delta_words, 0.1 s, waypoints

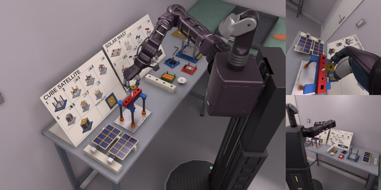R -52 868 903, 0 100 0, -89 0 -45, 21, tips 13 15 105, 20 50 106, 5 49 105, -8 36 47, -18 35 43. Base. Camera 1099, 0 71 70, 100 0 0

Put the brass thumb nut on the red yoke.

R down 2 tipaway 0 close 15t501514498i498491497m501496498r500499501l501499501 B500501500
